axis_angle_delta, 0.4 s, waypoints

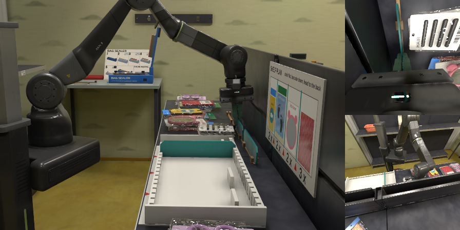R 352 -572 39, 4 -10 -99, -37 92 -10, 3. Base. Camera -909 -870 342, 90 39 -22, 40 -92 0

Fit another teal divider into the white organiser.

position: 0.0 0.0 0.6; rotation: -0.89 -0.46 -0.08 0.4; gripper: 0.4
base: 0.0 0.0 0.0
